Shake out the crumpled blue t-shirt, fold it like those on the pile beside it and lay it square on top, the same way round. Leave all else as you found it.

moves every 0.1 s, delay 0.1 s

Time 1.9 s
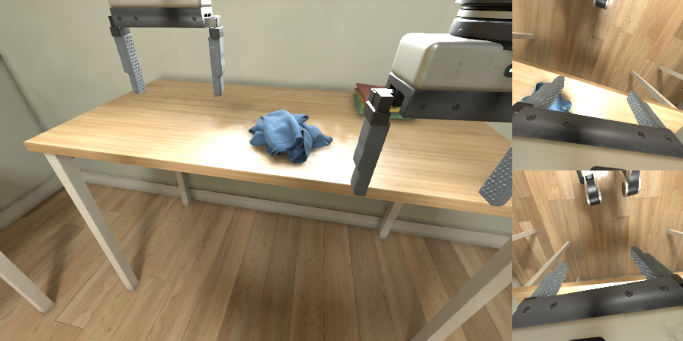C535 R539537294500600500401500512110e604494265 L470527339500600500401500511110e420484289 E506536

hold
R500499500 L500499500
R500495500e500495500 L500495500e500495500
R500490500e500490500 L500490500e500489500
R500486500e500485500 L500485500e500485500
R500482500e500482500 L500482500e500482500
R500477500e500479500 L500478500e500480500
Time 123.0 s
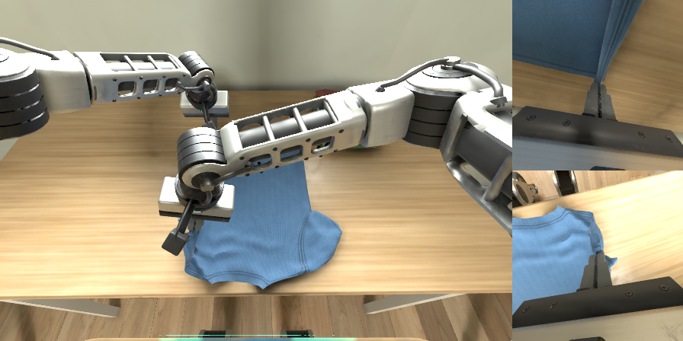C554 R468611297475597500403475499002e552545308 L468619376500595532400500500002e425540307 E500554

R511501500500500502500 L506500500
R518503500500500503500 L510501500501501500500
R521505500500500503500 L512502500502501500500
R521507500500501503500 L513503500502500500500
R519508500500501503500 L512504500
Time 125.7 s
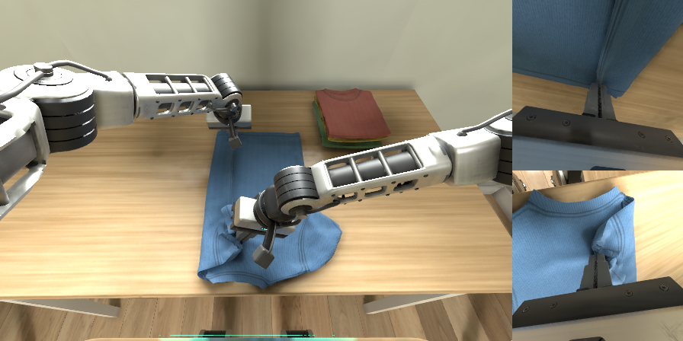C554 R491626297458591500409458500002e583554299 L482627377500593538400500500002e438547308 E500554

R504500500 L506501499
hold
L501500500
hold
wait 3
R501500500500500499510 L500500501500500500510
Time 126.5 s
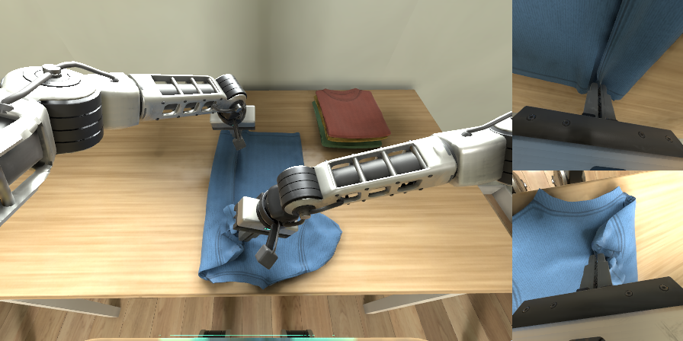C554 R492626297458591500409458500002e583554299 L484628376500593538400500500002e439547308 E500554

R502500500500500498509 L501500501500500500509
R503499499500500498500 L503500500
R503499499499500498507 L504500500500500500507
R504500500499500498500 L504500500
R504500500500500498503 L504500500500500500511
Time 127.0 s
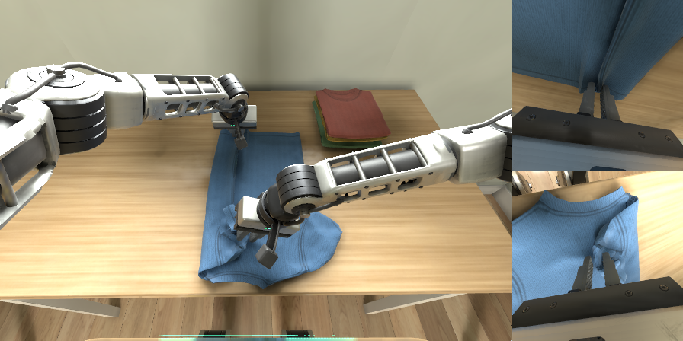C554 R493626297461592499408461500018e583553299 L486628377500593538400500500019e441547308 E500554

R503500500500500498500 L503500501
R502499500 L502500501
R501500500500500499500 L501500500
hold
hold
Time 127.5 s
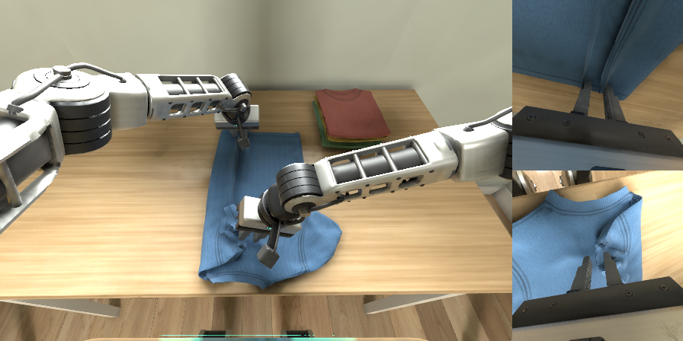C554 R494626297463593500407463500022e583552300 L487628377500593538400500500022e442547308 E500554

hold
hold
R504497501500499498503 L505499500501500500503
R509494501501499497506 L510498500500500500506
R512490500501500495500 L511495499
R514488500500500494500 L509492499
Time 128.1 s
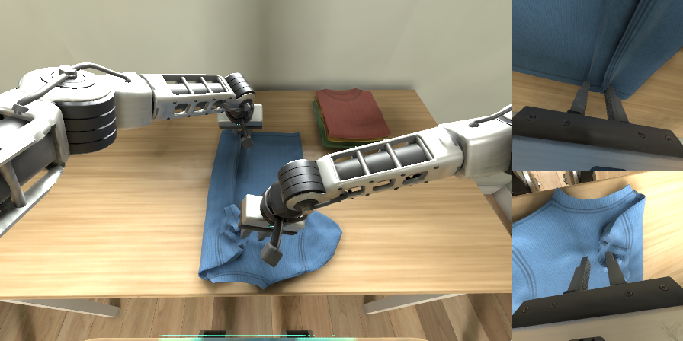C554 R497624297468595500405468499028e584550300 L490626376500593537400500500028e444547308 E500554

R513487501500500494500 L504489498
R511487501500500495503 L501488495500500500503
R510486501500500495500 L498486492
R509486502500500495500 L497483490
R507486502500500495500 L495480487
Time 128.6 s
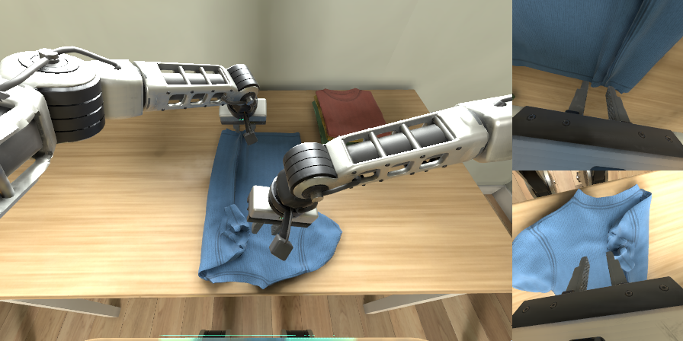C554 R504616298477597500403477499031e586543301 L490619373500593538400500500031e439541309 E500554

R506486501500500496500 L495479486
R504488501500500497500 L495482488
R502491501500500497503 L496487491
L497493495
L499498499
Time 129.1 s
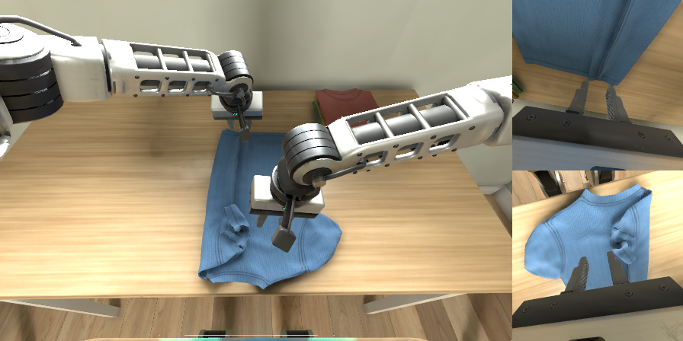C554 R505610298483598501402483499034e585539303 L488611368500593538400500500031e432536309 E500554

R500500500 L501500500500500500500
hold
hold
hold
R492501501
R484501501499500499500
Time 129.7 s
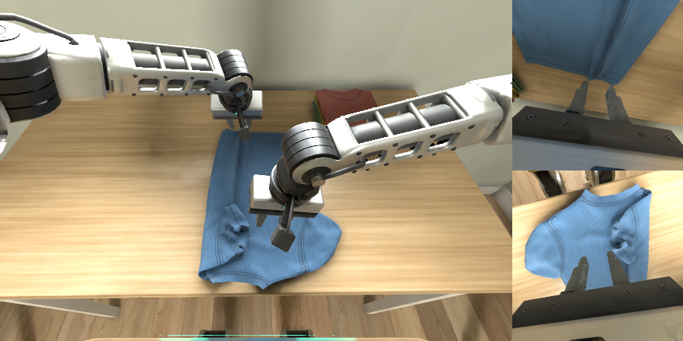C554 R505610299483598500402483499034e584539303 L488610368500593538400500500031e432535309 E500554

R476503502
R472506503500500499503
R474508502500500499500
R478510502500500499500
R483512501500500499500
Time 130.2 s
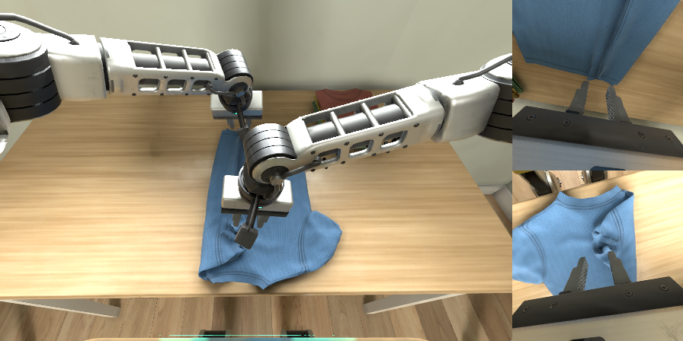C554 R492613300485599499401485500037e569543307 L488610368500593538400500500031e432535309 E500554

R488514500
R493518500
R496522500
R498520501
R499516500
